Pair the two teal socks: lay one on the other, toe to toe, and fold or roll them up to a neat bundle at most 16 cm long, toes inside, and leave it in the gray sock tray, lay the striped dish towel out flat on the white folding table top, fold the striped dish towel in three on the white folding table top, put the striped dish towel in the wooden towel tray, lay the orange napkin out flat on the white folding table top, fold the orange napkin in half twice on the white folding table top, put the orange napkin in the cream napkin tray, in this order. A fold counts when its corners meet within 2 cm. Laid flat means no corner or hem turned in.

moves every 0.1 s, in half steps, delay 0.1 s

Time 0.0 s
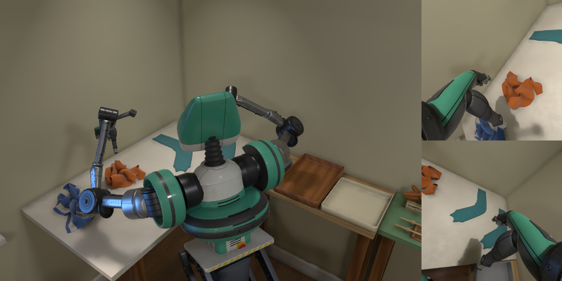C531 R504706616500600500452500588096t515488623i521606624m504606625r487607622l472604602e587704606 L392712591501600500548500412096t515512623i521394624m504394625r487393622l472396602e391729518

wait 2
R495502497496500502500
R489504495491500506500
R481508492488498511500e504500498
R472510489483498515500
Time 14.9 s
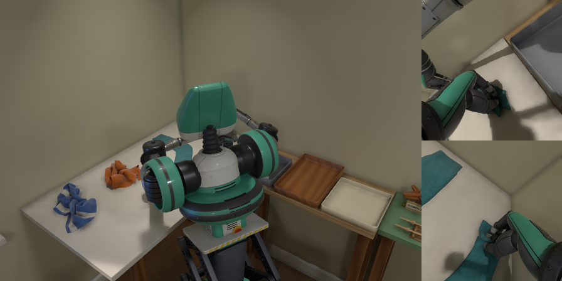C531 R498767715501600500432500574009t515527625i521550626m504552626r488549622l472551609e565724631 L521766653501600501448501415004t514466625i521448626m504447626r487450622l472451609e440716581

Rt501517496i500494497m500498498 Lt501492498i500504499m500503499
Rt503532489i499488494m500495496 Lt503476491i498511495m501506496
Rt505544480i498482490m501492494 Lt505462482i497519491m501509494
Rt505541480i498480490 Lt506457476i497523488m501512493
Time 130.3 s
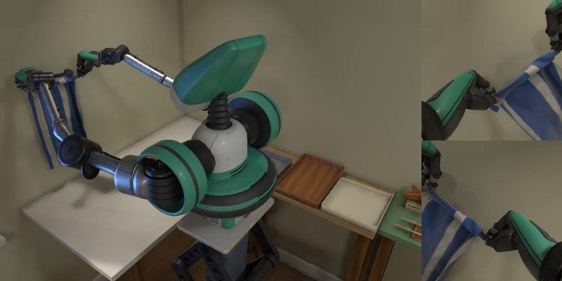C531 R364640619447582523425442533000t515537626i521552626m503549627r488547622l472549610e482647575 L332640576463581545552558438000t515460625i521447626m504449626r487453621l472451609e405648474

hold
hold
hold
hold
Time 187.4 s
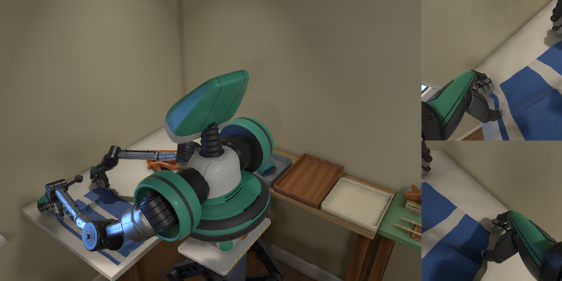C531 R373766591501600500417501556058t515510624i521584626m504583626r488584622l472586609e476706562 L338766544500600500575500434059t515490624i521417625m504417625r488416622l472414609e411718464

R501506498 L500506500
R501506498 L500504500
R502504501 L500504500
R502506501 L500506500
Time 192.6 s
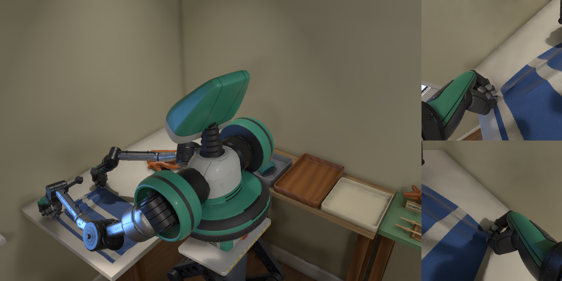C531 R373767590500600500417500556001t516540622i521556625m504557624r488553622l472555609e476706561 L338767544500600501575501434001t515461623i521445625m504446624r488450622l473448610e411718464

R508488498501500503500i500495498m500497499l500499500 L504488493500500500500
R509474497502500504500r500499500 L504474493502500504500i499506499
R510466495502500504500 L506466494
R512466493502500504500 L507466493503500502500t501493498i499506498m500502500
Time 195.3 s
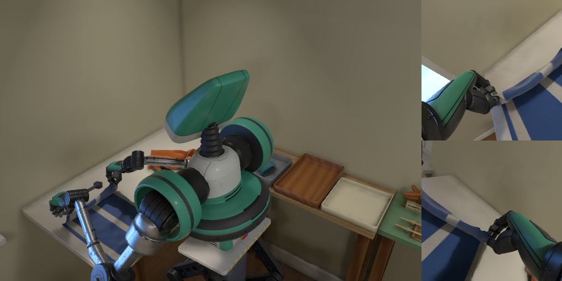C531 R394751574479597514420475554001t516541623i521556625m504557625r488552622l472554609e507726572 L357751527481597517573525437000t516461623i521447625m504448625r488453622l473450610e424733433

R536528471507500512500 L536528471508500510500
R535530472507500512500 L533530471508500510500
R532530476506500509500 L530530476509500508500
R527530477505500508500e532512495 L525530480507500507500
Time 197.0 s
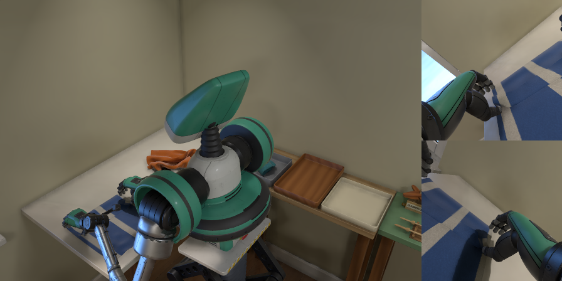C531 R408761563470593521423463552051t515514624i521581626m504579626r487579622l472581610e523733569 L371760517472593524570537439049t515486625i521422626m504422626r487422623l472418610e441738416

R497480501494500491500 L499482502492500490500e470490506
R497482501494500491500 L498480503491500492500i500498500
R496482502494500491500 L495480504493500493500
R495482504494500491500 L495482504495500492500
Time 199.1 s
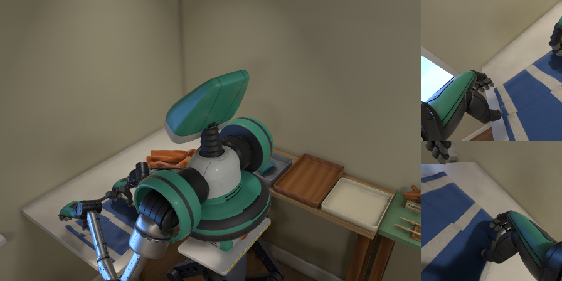C531 R405765558496600503414495550058t515510624i521583625m504583626r487584621l472586609e510731567 L370754518482597516574524437058t515490624i521417626m504417626r487416621l472414609e432735421

R514504485e507498504
R519500486
R521498485
R523498484
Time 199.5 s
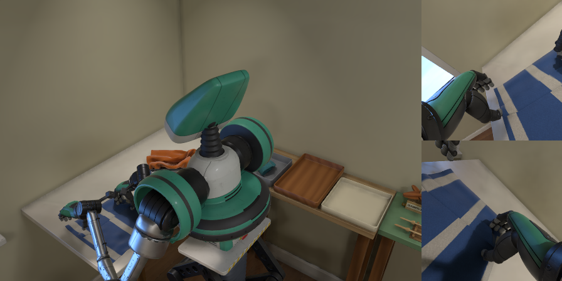C531 R407766556497600502413497550058t515510624i521583625m504583626r487584621l472586609e511731568 L370754518482597516574524437058t515490624i521417626m504417626r487416621l472414609e432735421

R518494483
R515490484
R517488485
R516490486
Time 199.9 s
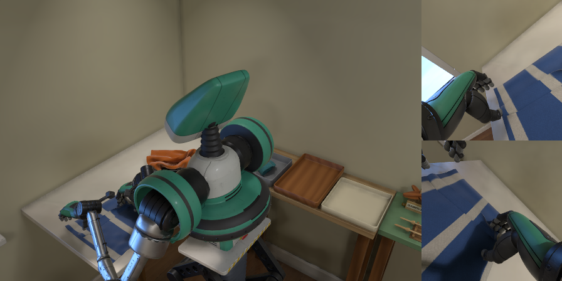C531 R411764552497600502413497550058t515510624i521583625m504583626r487584621l472586609e514732567 L370754518482597516574524437058t515490624i521417626m504417626r487416621l472414609e432735421

R516494486
R513498487
R509500489
R508500491
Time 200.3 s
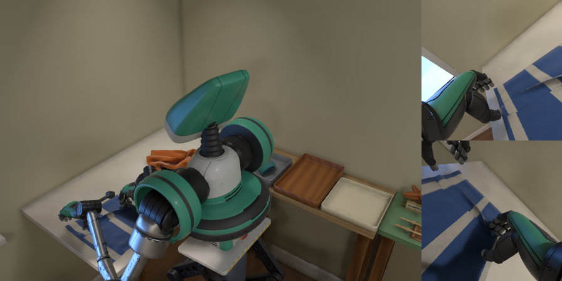C531 R415763549497600502413497550058t515510624i521583625m504583626r487584621l472586609e516733567 L370754518482597516574524437058t515490624i521417626m504417626r487416621l472414609e432735421

hold
hold
hold
hold
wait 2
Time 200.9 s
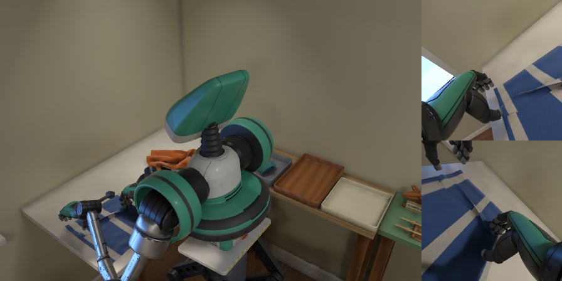C531 R416763548497600502413497550058t515510624i521583625m504583626r487584621l472586609e517733567 L370754518482597516574524437058t515490624i521417626m504417626r487416621l472414609e432735421

R508502498 L502504501497504498500
R517504496 L504510500495508497500
R523504498 L508514503494512494500
R523502501501500498500 L512516508494514491500
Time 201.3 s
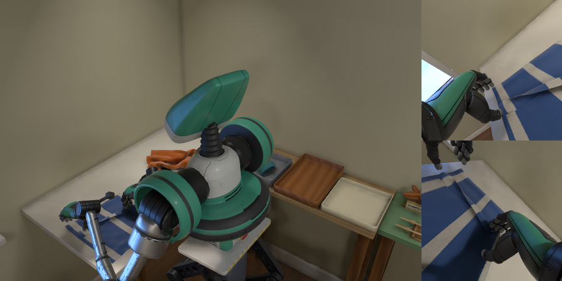C531 R418764548497600502413497550058t515510624i521583625m504583626r487584621l472586609e518733567 L370756518485598514571521433058t515490624i521417626m504417626r487416621l472414609e431734421

R521504504 L513516513491514492500
R517502506 L515516517493512493500
R513500509 L519514519493510493500
R513500509 L519514522493510493500
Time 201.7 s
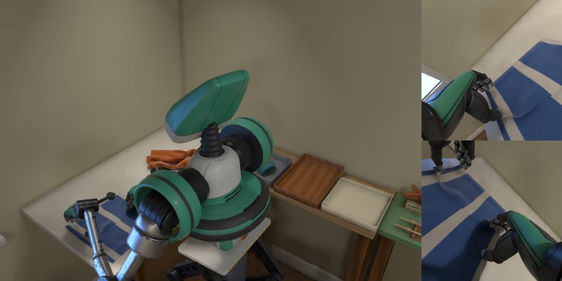C531 R422764549498600502413497550058t515510624i521583625m504583626r487584621l472586609e522733568 L374759521492599510566513426058t515490624i521417626m504417626r487416621l472414609e428733422

R512500510 L520514520494508494500
R511500512 L521518516493508496500
R511500512 L519518515495508497500
R511500509 L520516513495506497500
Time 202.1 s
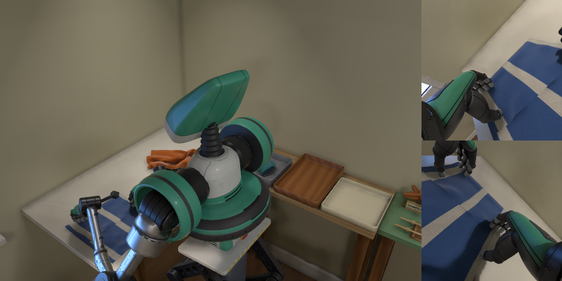C531 R425764551498600502413497550058t515510624i521583625m504583626r487584621l472586609e525733569 L378763525496600505561506421058t515490624i521417626m504417626r487416621l472414609e427733426

R511500509 L522510507497504498500
R510500511 L521502501498502499500
R509498508 L523500491
R507498507 L525498480
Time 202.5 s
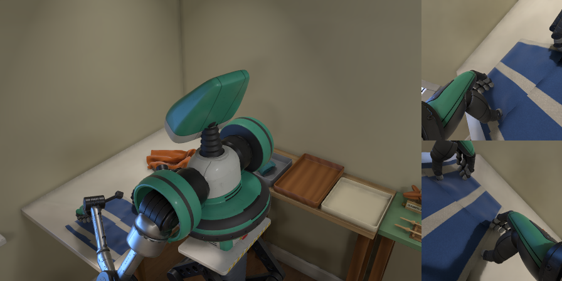C531 R427765553498600502413497550058t515510624i521583625m504583626r487584621l472586609e528732571 L383765526498600503559504419058t515490624i521417626m504417626r487416621l472414609e427734428

R507498507 L524498475
R509496508e510492511 L519498474
R509494508 L515498474
R511494509 L511498472
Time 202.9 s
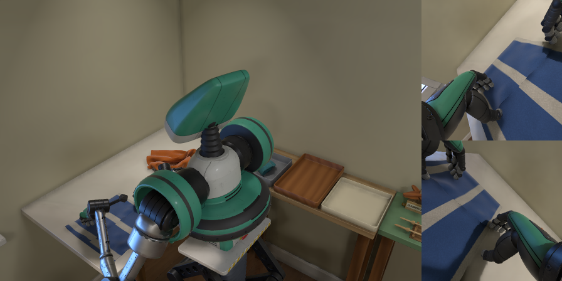C531 R429764555498600502413497550058t515510624i521583625m504583626r487584621l472586609e530731572 L387764521498600503559504419058t515490624i521417626m504417626r487416621l472414609e430734422

R512492508 L509500472
R511490505 L505500470
R511488502 L500500471
R509488501 L494498472
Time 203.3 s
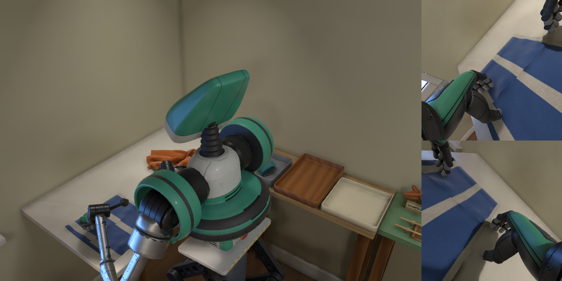C531 R431762556498600502413497550058t515510624i521583625m504583626r487584621l472586609e532730574 L389764514498600503559504419058t515490624i521417626m504417626r487416621l472414609e432733415

R510486499 L492500471
R512486496 L488500471
R512486493 L492500471499498497500
R512486493 L494498470498494499500
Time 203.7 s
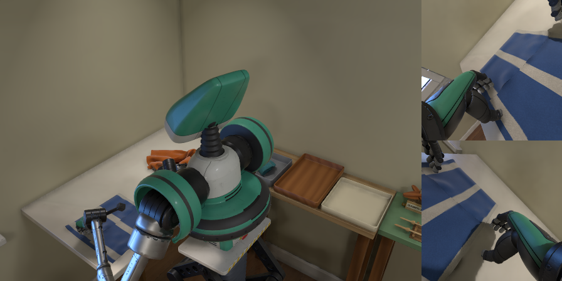C531 R434759556498600502413497550058t515510624i521583625m504583626r487584621l472586609e534729574 L387764508498600503559504419058t515490624i521417626m504417626r487416621l472414609e432730410

R511486490 L496498469500492500500
R510486488 L498498470500490500500
R509488487 L501494477500490500500
R508490488 L502488482502492501500
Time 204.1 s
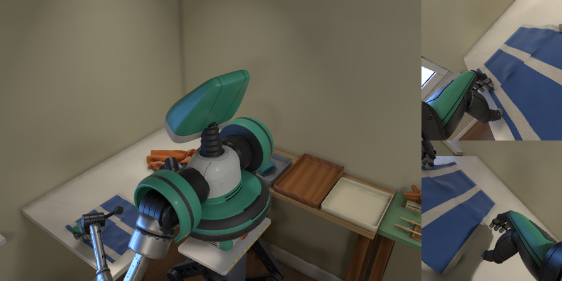C531 R436756554498600502413497550058t515510624i521583625m504583626r487584621l472586609e534729575 L386764502498600503564503423058t515490624i521417626m504417626r487416621l472414609e435728404

R507492490 L501480487501492503500
R504492491 L502476489499492502500
R503494492 L503478492500494500500
R502496494 L502482497
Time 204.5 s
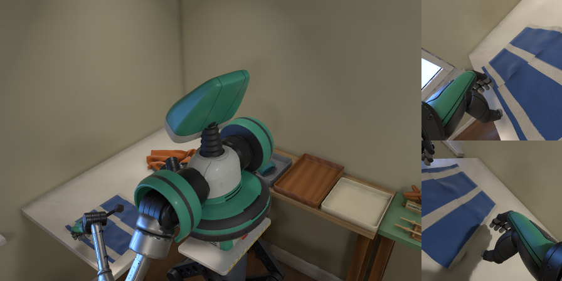C531 R437755551498600502413497550058t515510624i521583625m504583626r487584621l472586609e534730574 L387760499497600504569505427058t515490624i521417626m504417626r487416621l472414609e436728402

L501490498500498500500
L500496500
hold
hold
B496500500
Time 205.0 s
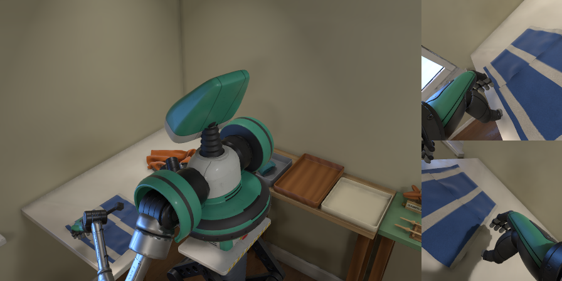C531 R437754551498600502413497550058t515510624i521583625m504583626r487584621l472586609e534730574 L387758499497600504569505428058t515490624i521417626m504417626r487416621l472414609e436727402

B484500500
B468500500
B456500500
B452500500
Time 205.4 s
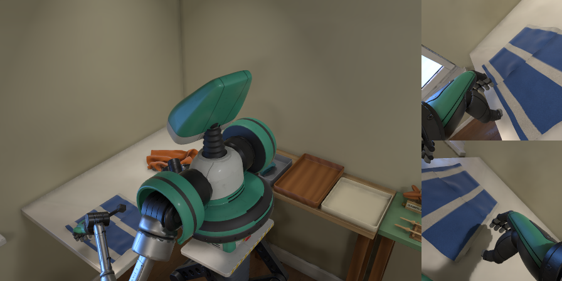C531 R444755546499600502413498550058t515510624i521583625m504583626r487584621l472586609e544730566 L394759494498600503569504428058t515490624i521417626m504417626r487416621l472414609e446727394

B455500499
B465500499
B481500500
hold
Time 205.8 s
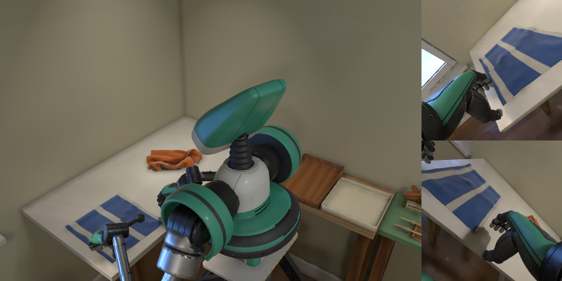C531 R459754534498600503413497550058t515510624i521583625m504583626r487584621l472586609e555730557 L409757482496600504569505428058t515490624i521417626m504417626r487416621l472414609e457727385

hold
hold
hold
hold
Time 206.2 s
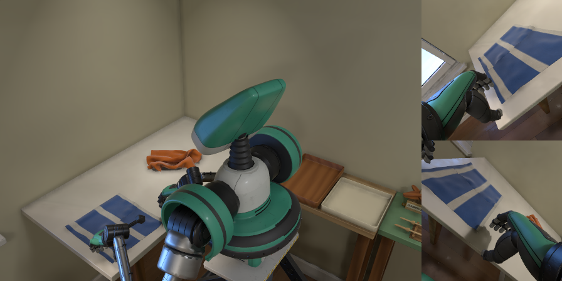C531 R458755535498600502413498550058t515510624i521583625m504583626r487584621l472586609e555730557 L408758482497600504569505428058t515490624i521417626m504417626r487416621l472414609e457727385

hold
hold
R496500502t500502500i500499500m500499500r500499500 Lt500498501m500501500r500501500l500502500
R488500497t500506500i500495500m500495500r500495500l500495500 L502500504t500494501i500505500m500505500r500505500l500507500
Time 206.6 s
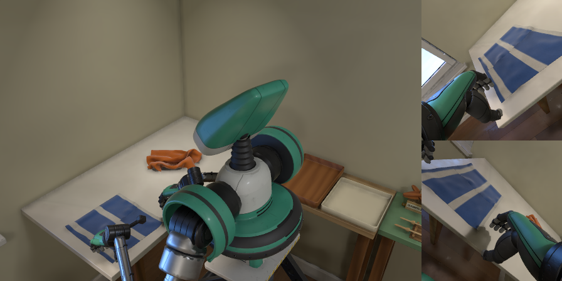C531 R459754534498600502413497550058t515510624i521583625m504583626r487584621l472586609e556730557 L408758482497600504569505428058t515490624i521417626m504417626r487416621l472414609e458727385

R476502494500502500500 L505500508498498499500
R464508493498504499500t500505500i500495500m500495499r500495500l500496500 L504502512498496499500i500505500m500506500r500505500l500505500
R459512493t501500500i500500501m500499499r500496500l500496500 L503504514498494496500t500496500i500505500m500504500r500504500
R461516494498502499500t501504500i500498500m500498500 L503506514498494496500t500497499i500502499m500501499
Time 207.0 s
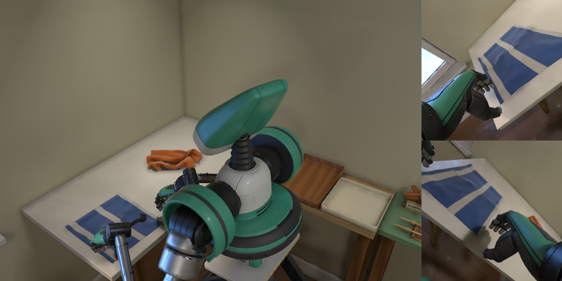C531 R454755533499600502414498551048t515516624i521578625m504578625r487579621l472581609e550731555 L409758484497600503570504429048t516484625i521421626m504422626r487421621l472421609e457729387

R468518494498504499500t500501500i500498500l500499500 L502510511497496498500t499499500i500502500m500502500
R477522495498504499500t500502500m500500501l500499500 L502512508497496498500t500498500i500502500m500502500
R484522495498504499500t500506500i500495500m500498500 L504512505498494499500t500494499i500504500m500503500
R492524497t500501500i500499500m500499500 L502516504t500499500i500501500m501500500
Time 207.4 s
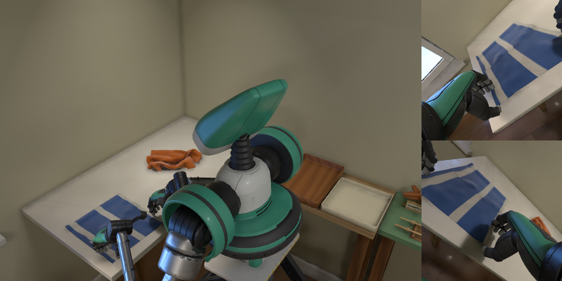C531 R446760532500600500416500554044t515518624i521576625m504577626r487576621l472578609e543733551 L409761486500600500574500432041t515482625i521425625m504425625r487424621l472422609e457731392

R498526499500504500500t500506499i500497499m500497499 L502522501500496500500i500499500m500499500
R500522500t500498500i500501500m500499500 L502522501
R500516500i500501500 L503518499
R500510500 L501510498t500501500
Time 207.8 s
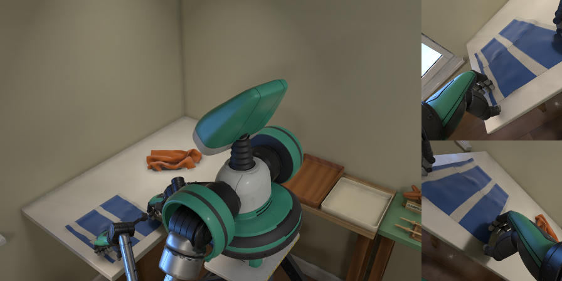C531 R445765532501600500417501555037t515522624i521573625m504575625r487576621l472577609e544734550 L410765487500600500575500434040t515481625i521425625m504425625r487424621l472422609e458732392

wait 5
L500498500
hold
hold
hold
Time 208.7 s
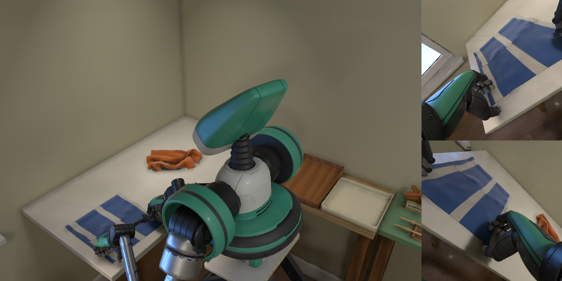C531 R445766532501600500417500555041t515519624i521575625m504575625r487576621l472577609e544734550 L410766486500600500575500434042t515481625i521425625m504425625r487424621l472422609e459732392

R501500498500502500500 L500500500499498497500
R504504498499502502500 L501504498
R504508498 L501506498
L501504498
R501504498 L504502498
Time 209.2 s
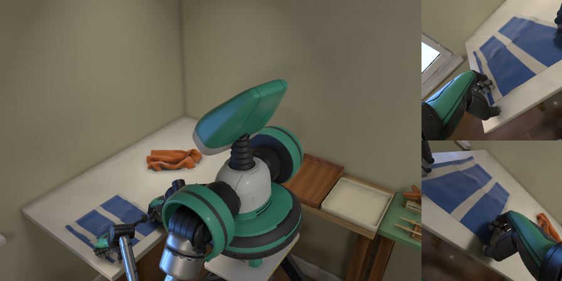C531 R446767531500600500417500556041t515519624i521575625m504575625r487576621l472577609e545734550 L410766486501600500576499435042t515481625i521425625m504425625r487424621l472422609e459732392

R505504496 L506504494
R511502490 L510504492
R516502486 L516502486
R519504486 L520502484
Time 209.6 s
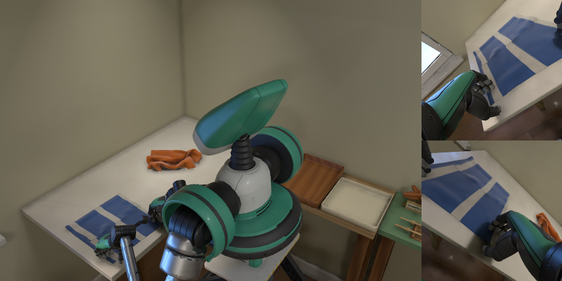C531 R447767530499600500417500556041t515519624i521575625m504576625r487576621l472577609e546735549 L412767485501600500576500435042t515481625i521425625m504424625r487424621l472422609e460732390

R520502484 L523502484m501501500
R521504483502500501500 L523504484502500501500
R524506482506500506500 L522506481506500506500
R524506482508500513500 L523506479510500511500i499501500m500501500
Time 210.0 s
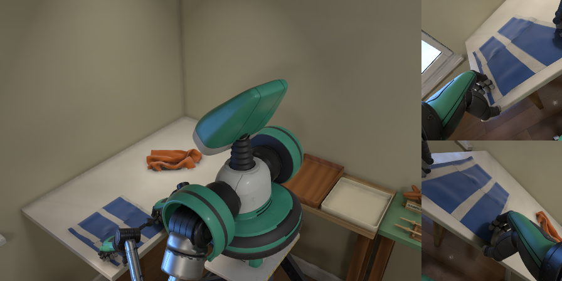C531 R451767527499600501417499556041t515519624i521575625m504576625r487576621l472577609e549735549 L416767482500600501576501435042t515481625i521425625m504424625r487424621l472422609e463731386

R524508482512502518500 L525508480514500516500
R523510484513500520500 L524510482516500520500
R520510484515500521500m500499500 L523510484517500521500
R499498502498500496500m500498500 L500496500500500500500i501500500
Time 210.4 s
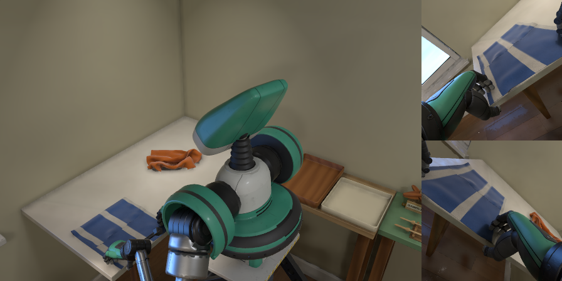C531 R455768525486599509419483556042t515519624i521575625m504576625r487576621l472577609e557736548 L419768479490599509575513435041t515481625i520425625m504425625r487424621l472422609e472728379

Lm499500500
hold
hold
R501500498
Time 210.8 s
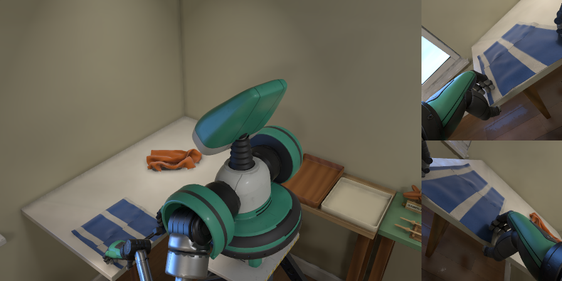C531 R455768525488599508418485556041t515519624i521575625m504575625r487576621l472577609e556736548 L419767479491599509575513435041t515481625i521425625m504425625r487424621l472422609e472728379

hold
Le468480487
Le437458476
Rm500500501 Le424446477
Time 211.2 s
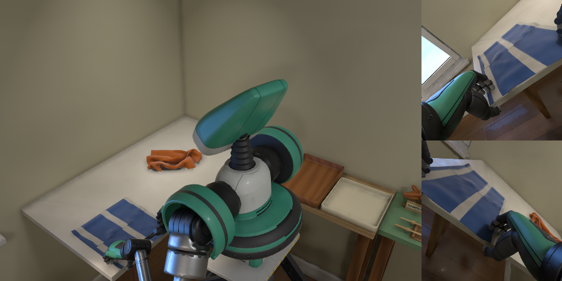C531 R455768525488599508418485556041t515519624i521575625m504575625r487576621l472577609e556736548 L419767479490599509575513435041t515481625i521425625m504425625r487424621l472422609e469726378

Le427444484
R500500500 L500500500500500500500e432444491
Rm500501500 Le436446496
Le442448501
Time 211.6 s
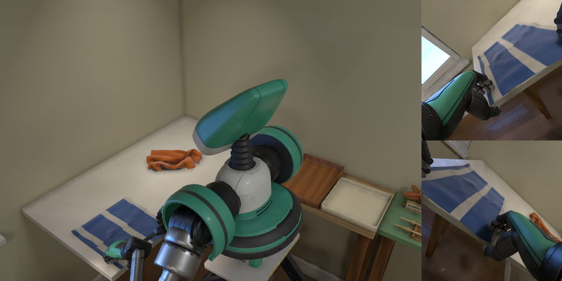C531 R455768524488599508418485556041t515519624i521575625m504574626r487576621l472577609e556736548 L419767479490599509575514435041t515481625i521425625m504425625r487424621l472422609e454715374

Le450452503
Rm500501500 Le455456507
Le470470506
L500500500
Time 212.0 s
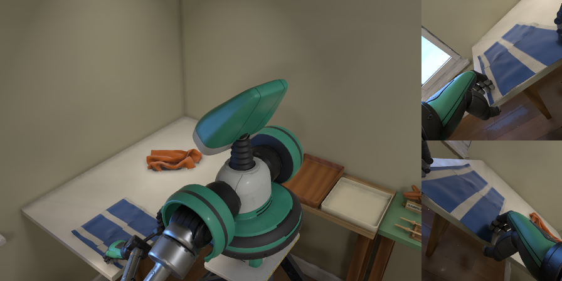C531 R455768524488599508418485556041t515519624i521575625m504575625r487576621l472577609e556736548 L419767479490599509575514435041t515481625i521425625m504425625r487424621l472422609e441703375

hold
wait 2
L500500500
R499502502 L500502500
R502504501 L502504497502500501500
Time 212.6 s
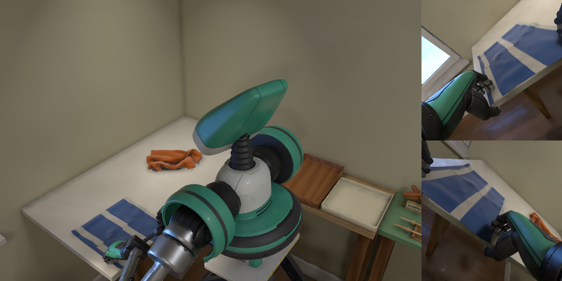C531 R455768525488599508418485556041t515519624i521575625m504575625r487576621l472577609e556736548 L419767479490599509575514435041t515481625i521425625m504425625r487424621l472422609e441703375

R506504499502498501500 L506506494504500505500
R510506495504498505500 L508506491505500508500
R512506493506500509500 L511506490506500509500
R513506492507500512500 L514506490509500508500m501501501
